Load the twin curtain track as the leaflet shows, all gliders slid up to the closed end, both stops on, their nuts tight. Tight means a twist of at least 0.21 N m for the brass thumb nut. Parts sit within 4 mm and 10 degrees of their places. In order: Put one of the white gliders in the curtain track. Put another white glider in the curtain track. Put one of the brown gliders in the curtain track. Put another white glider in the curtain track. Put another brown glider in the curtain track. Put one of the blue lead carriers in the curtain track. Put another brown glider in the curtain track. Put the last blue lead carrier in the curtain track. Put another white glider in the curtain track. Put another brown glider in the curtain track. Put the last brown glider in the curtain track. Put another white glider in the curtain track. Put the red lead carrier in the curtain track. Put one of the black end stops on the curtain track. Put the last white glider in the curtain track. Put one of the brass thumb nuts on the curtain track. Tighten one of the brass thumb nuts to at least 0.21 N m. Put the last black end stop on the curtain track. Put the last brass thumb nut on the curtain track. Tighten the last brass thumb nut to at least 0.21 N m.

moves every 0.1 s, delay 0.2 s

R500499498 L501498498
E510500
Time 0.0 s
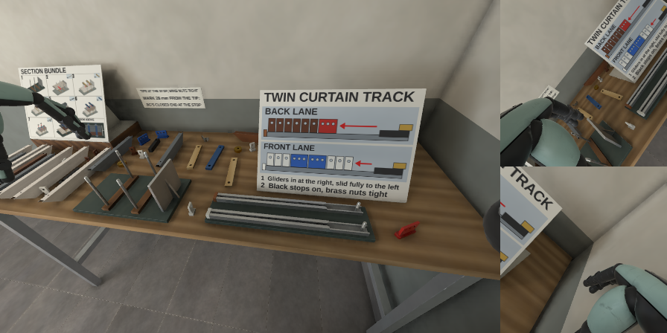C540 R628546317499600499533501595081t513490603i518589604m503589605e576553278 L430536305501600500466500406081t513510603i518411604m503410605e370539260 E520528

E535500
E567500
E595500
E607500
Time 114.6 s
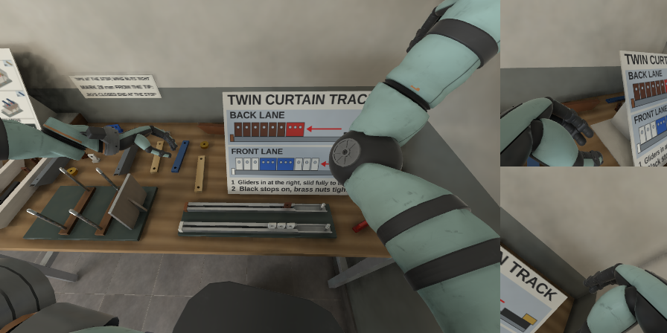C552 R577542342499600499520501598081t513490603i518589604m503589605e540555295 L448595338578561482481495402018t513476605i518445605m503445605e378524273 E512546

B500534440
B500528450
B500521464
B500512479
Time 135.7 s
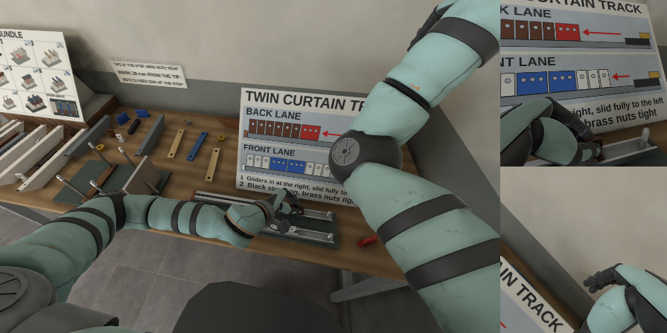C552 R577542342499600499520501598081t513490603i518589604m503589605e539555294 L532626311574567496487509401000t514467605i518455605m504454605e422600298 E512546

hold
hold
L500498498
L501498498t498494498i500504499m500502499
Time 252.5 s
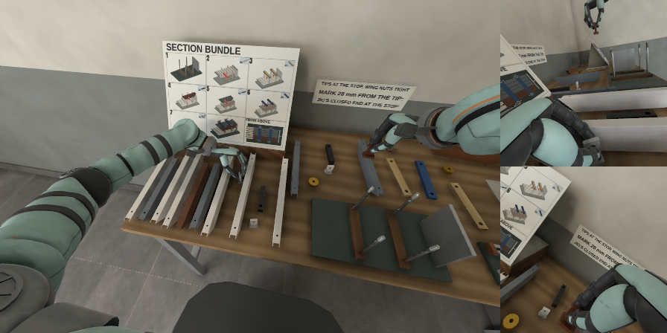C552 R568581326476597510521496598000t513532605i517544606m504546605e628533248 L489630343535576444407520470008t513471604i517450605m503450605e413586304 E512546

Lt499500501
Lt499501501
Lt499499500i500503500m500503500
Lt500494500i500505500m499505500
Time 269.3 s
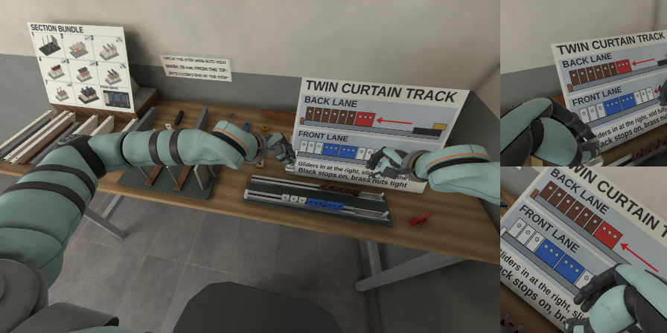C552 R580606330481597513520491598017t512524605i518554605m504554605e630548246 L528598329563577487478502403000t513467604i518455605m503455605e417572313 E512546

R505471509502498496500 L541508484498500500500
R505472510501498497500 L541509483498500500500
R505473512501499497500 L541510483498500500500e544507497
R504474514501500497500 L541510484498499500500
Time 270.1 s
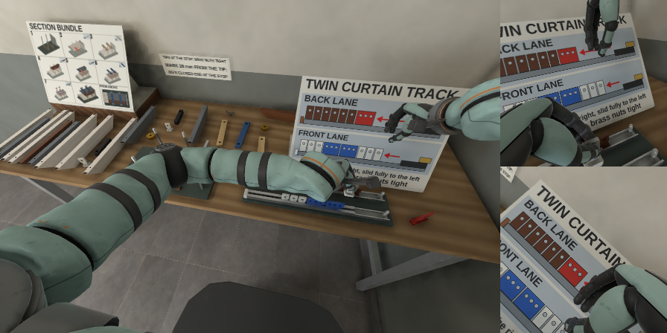C552 R585583340491598516514486598017t512524605i518554605m504554605e628538249 L565607315560578483478495403000t513467604i518455605m503455605e457579313 E512546

R504474514501500496500 L513514495
R504475514501499497500 L506515499
R504475515502499497500 L503516500
R504475516502500497500 L502516499
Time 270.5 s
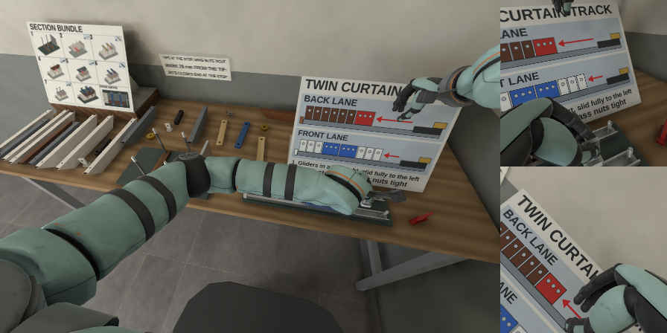C552 R588573347495598517513484598017t512524605i518554605m504554605e625534253 L575614312560578481478494403000t513467604i518455605m503455605e468581309 E512546

R505475515501500497500 L503515500
R504478512501500497500 L503512500
R502483509 L501509499
R500489505501500498500 L500505499
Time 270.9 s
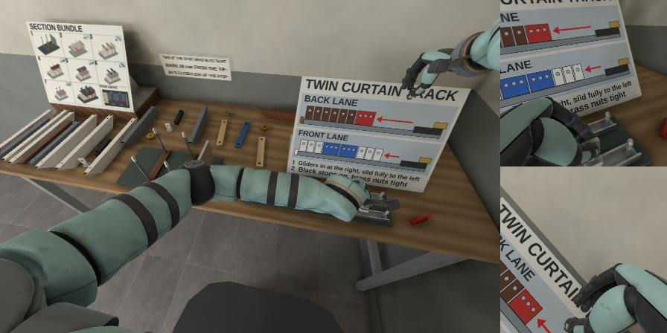C552 R591562355500598519511481598017t512524605i518554605m504554605e622531258 L577622312561577481478494403000t513467604i518455605m503455605e470585305 E512546

R499495501501500499500
Lt500490497m500502500
hold
hold
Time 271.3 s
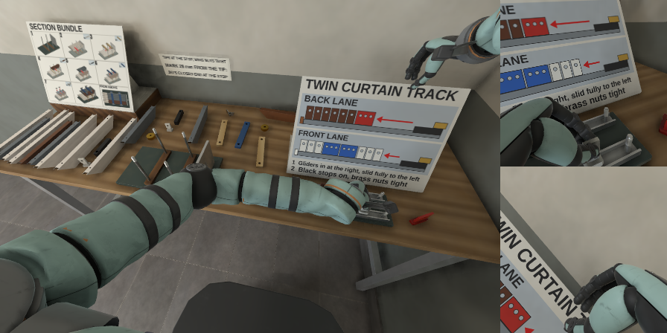C552 R591560356501598519511481597017t512524605i518554605m504554605e621530259 L577623312561577482478494403000t513467604i518455605m503455605e471586305 E512546

hold
R498498499
R497498499 L498498500m501504498
hold
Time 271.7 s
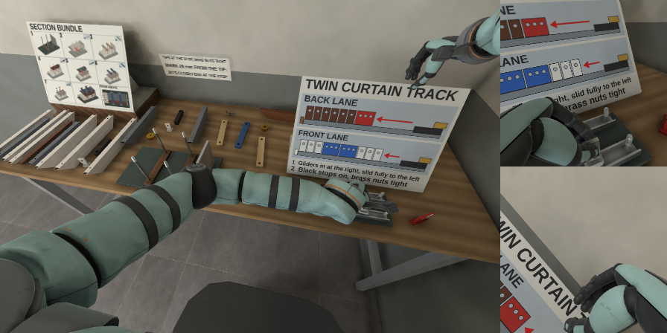C552 R591560356501598520511480597017t512524605i518554605m504554605e621530259 L577623312561577482478494403000t512467604i518455605m503454606e470586305 E512546

L498498499
hold
hold
L499499499500499500500e502497501
L498500499500496500500
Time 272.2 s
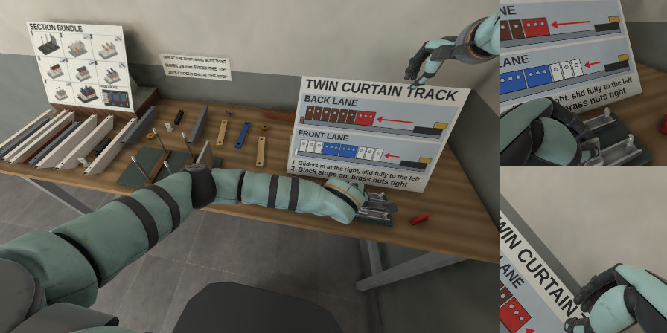C552 R591560357501598520511480597017t512524605i518554605m504554605e621530259 L577623312561577482478494403000t512467604i518455605m504455606e470586305 E512546

L498501498500494501500
L498501499498496501500
L499500500497498501500
L499501500
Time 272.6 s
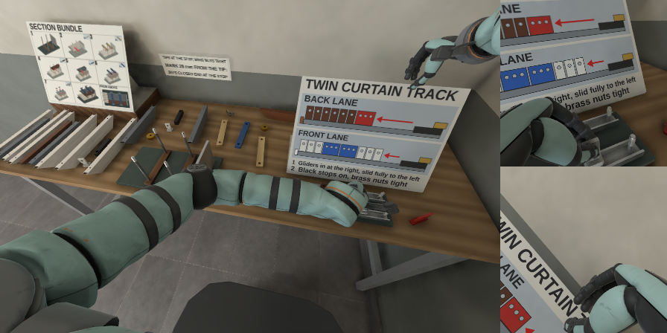C552 R591560356501598520511480597017t512524605i518554605m504554605e621530259 L577624312561578485484493402000t512467604i518455605m504455606e471587304 E512546

L499502500
hold
L499499501t502491497i499506498m500503498
L499498501
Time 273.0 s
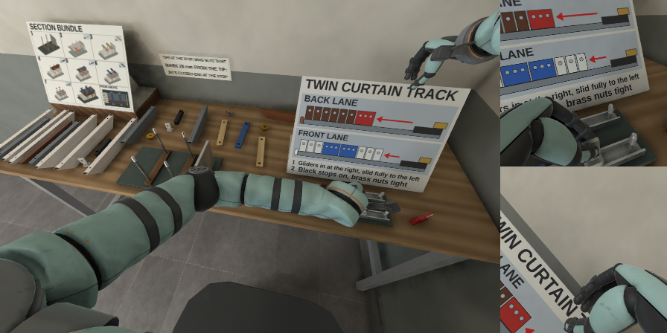C552 R591560357501598520511480597017t512524605i518554605m504554605e621530259 L577625312560578483485491402000t512467604i518455605m504455606e472587304 E512546

L499498501
L499499500503500499500
L498500498507500498500
L498501496508500498500
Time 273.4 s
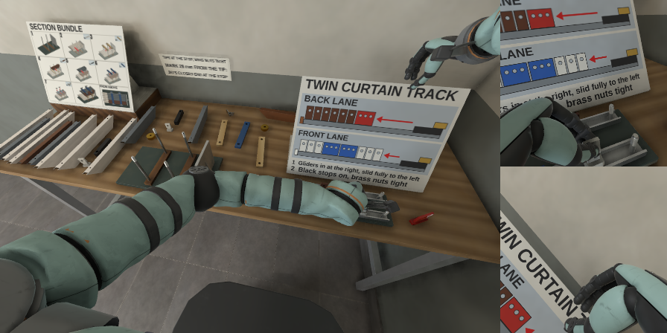C552 R591560357501598520511480597017t512524605i518554605m504554605e621530259 L577625313560578483485491402000t513467604i518454605m504455605e472587304 E512546

L498501496509500498500t501493498i499505498m499502499
L498501495509500498500
R499498499 L498500495508500498500e501502498
hold
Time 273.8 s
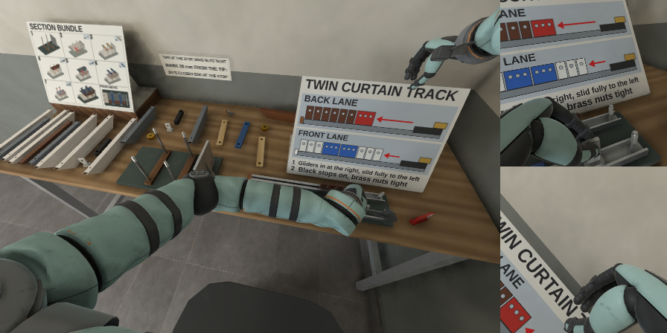C552 R591560357501598520511480597017t512524605i518554605m504554605e621530259 L577626312563578494485504401000t513467605i517454605m504455605e471590302 E512546

L499499499t500493498
hold
hold
hold
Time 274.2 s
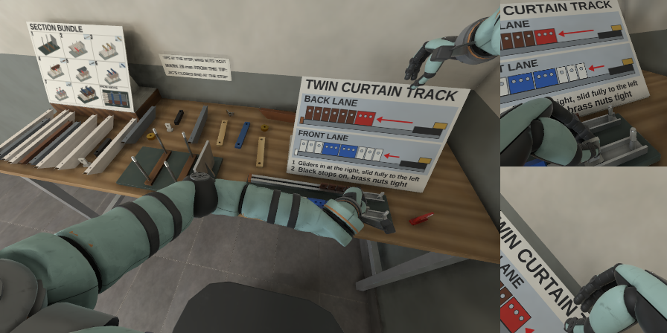C552 R591560357501598520511480597017t512524605i518554605m504554605e621530259 L577627311564577498485510402000t513467605i517454605m503455605e471590302 E512546

hold
L498499499
L497499500
L495500500
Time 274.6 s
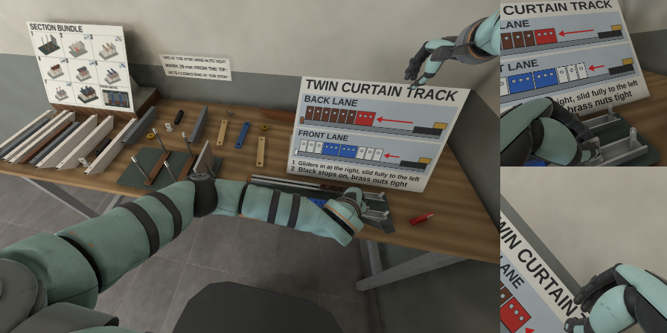C552 R591560357501598520511480597017t512524605i518554605m504554605e621530259 L576627311564577498485510402000t513467605i517454605m503455605e471590302 E512546

L494500500
L494499500t500491497
L496499500i500506498m501503499
hold
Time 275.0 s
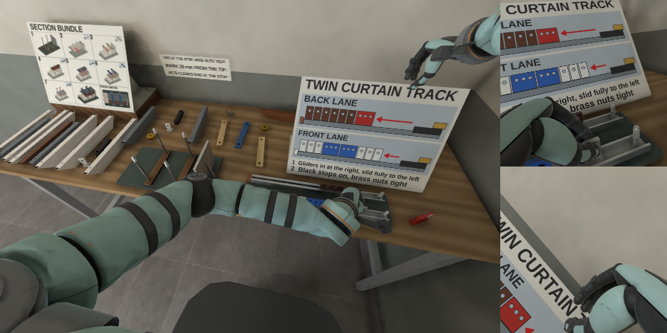C552 R591560357501598520511480597017t512524605i518554605m504554605e621530259 L575627312564577498485510402000t513467605i517455605m503455605e469591303 E512546

hold
Lt499494498i500504499m500502499
Lt500499500i500501500m500501500
Lt500501500i500499500m500499500
Lt500501500i500498500m500498500
Lt500502500m500497500
Lt500503500i500497500m500497500
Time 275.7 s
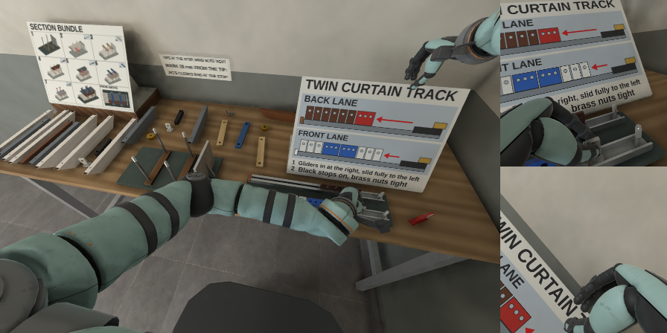C552 R591560357501598520511480597017t512524605i518554605m504554605e621530259 L574627312564577498485509402002t514468605i517454606m504454606e469591303 E512546

Lt499507500i500494500m500494500
Lt499507500
Lt499505500
Lt500501500
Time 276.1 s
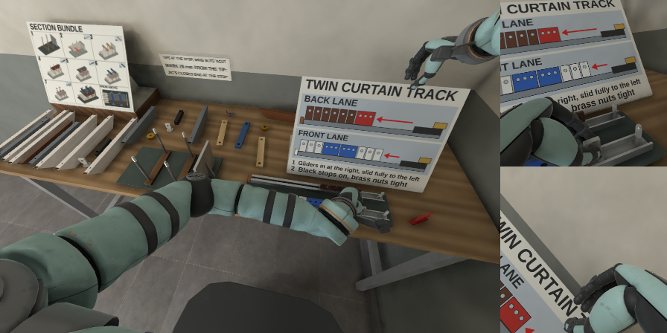C552 R591560357501598520511480597017t512524605i518554605m504554605e621530259 L574627312564577498485509402011t513473605i517449605m504449605e469591302 E512546

hold
hold
L499497499
L499493499
L498489499
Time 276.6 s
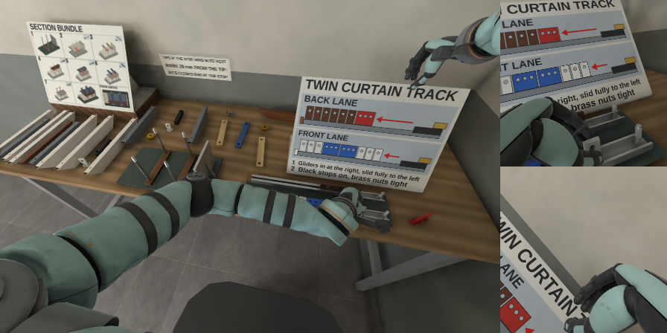C552 R591560357501598520511480597017t512524605i518554605m504554605e621530259 L574627312564577498485509402016t513475605i517447606m504447606e469591302 E512546

L498484500
L496480502
L489476507501502500500e490488513
L481471512502504500500
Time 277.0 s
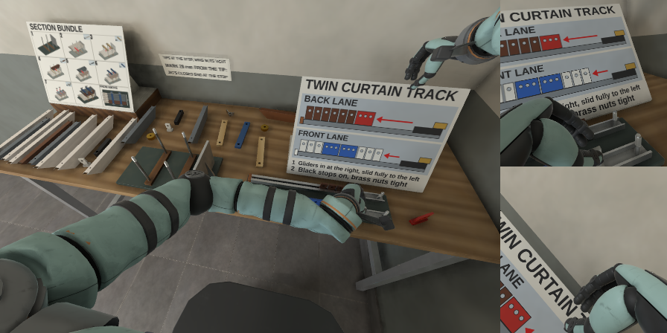C552 R591560357501598520511480597017t512524605i518554605m504554605e621530259 L574621312564577498485510402016t513475605i517447606m504447606e468589304 E512546

L475469516502505500500
L471468518501505500500t500498500i500502500m500501500e470478519
L470467518502506501500t500494498i500504499m500502499
L470467518502506501500t500497500i501503500m500503500
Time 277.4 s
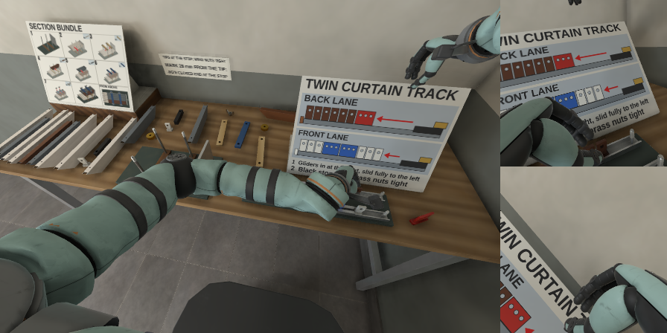C552 R591560356501598520511480597017t512524605i518554605m504554605e621530259 L564608319563577495478512403015t513475605i517447606m504447606e457581312 E512546

L469471517502506500500t500495499i500503499m500502499
L466475516502506500500t499501500i501500500m499500500e460476509
L460481515502507500500t499501500m500501500
L456486514502507500500i500499500
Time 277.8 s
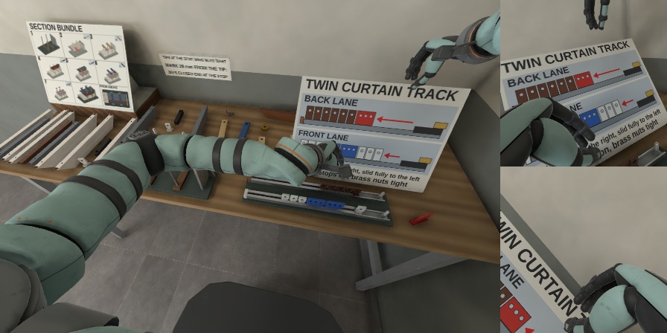C552 R591560356501598520511480597017t512524605i518554605m504554605e621530259 L550596327562578493470515406007t513470604i518451605m504449605e441571317 E512546

L455488514502507500500
L455489514501507500500
L454490513501508499500e452476489
L454490513502508499500
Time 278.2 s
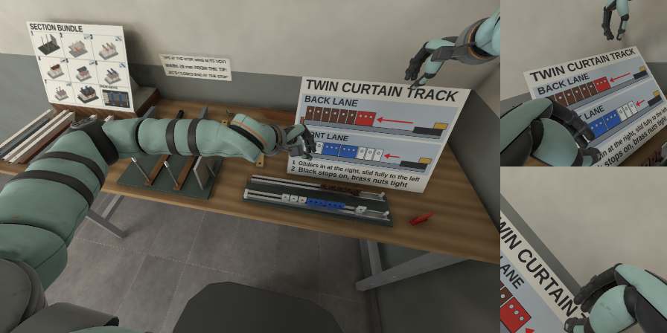C552 R591560356501598520511480597017t512524605i518554605m504554605e622530259 L534591332562578489461518410009t512472604i518450605m504450605e425566317 E512546

L455490513502507500500
L455490513502507500500
L455490513502508500500
L456490514502508500500
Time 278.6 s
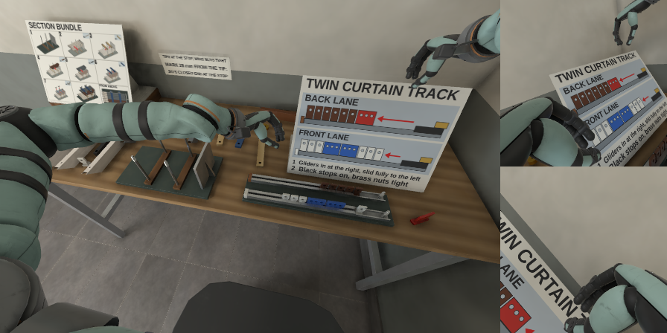C552 R591559356501598520511480597017t512524605i518554605m504554605e622530259 L512587338560578484450521416009t512472604i518450605m504450605e401551308 E512546

L456490515502507500500
L456489515502506500500
L456489514502507500500
L458490512502507500500
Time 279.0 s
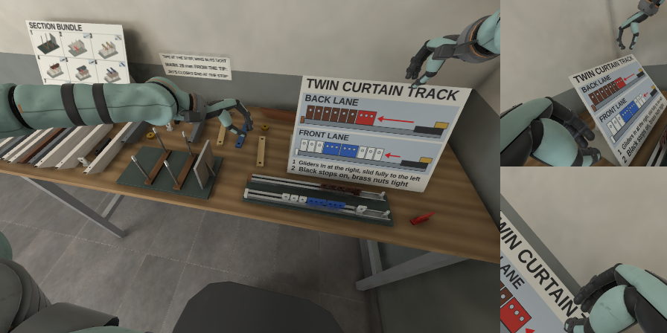C552 R591559356501598520511480597017t512524605i518554605m504554605e622530259 L492582345559579481442524422009t512472604i518450605m504450605e390541299 E512546

L467492508501506499500
L478494505501504499500
L490497502
L497499500500501500500
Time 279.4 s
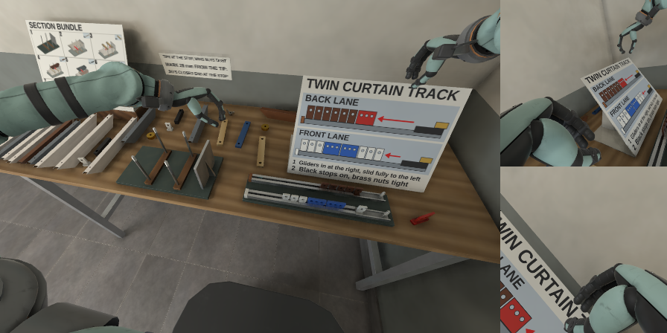C552 R591559356501598520511480597017t512524605i518554605m504554605e622530259 L479579349558579478436526428009t512472604i518450605m504450605e385545293 E512546

hold
hold
hold
hold
L501499499
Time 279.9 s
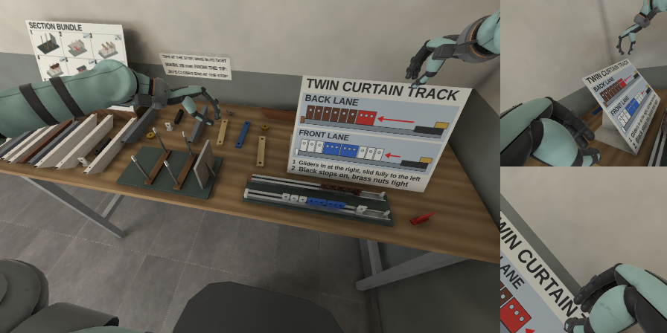C552 R591559356501598520511480597017t512524605i518554605m504554605e622530259 L477579349557579477435527429009t512472604i518450605m504450605e384546292 E512546

L502499499
hold
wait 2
B500502500
B501507500
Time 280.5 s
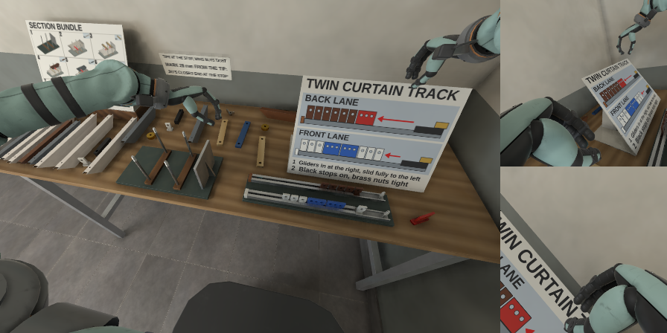C552 R591559356501598520511480597017t512524605i518554605m504554605e622530259 L478579349557579477435527429009t512472604i518450605m504450605e384546292 E512546

B503514500
L497500500500500500500 B504522500
B505528500
B507534500
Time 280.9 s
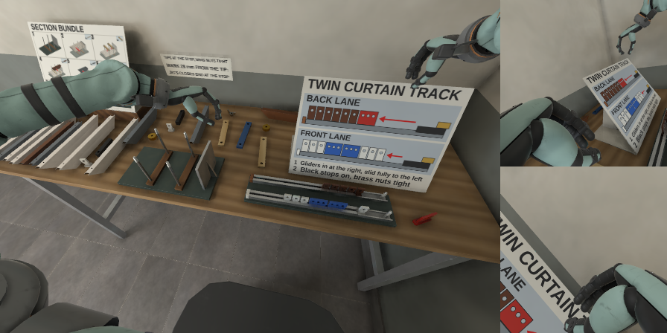C552 R591559357500598520511480597017t512524605i518554605m504554605e619530260 L477579350557579477435527429009t512472604i518450605m504450605e381546294 E512546

B508540500
B509546500
B509551500
B510555500
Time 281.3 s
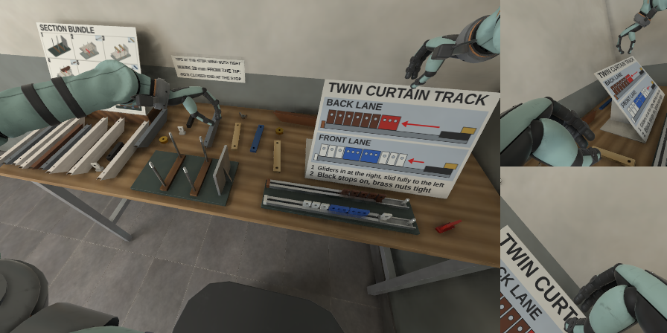C552 R591559356501598520511480597017t512524605i518554605m504554605e619530260 L477579350557579477435526429009t512472604i518450605m504450605e381546294 E512546

B511559501
B512563501
B513566500
B513568500
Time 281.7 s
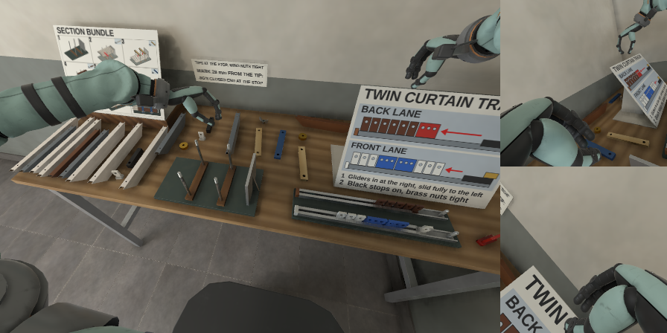C552 R591559356501598520511480597017t512524605i518554605m504554605e621530259 L477579350557579477435526429009t512472604i518450605m504450605e384546293 E512546

B513569500
B513570500
B513571501
B513570501
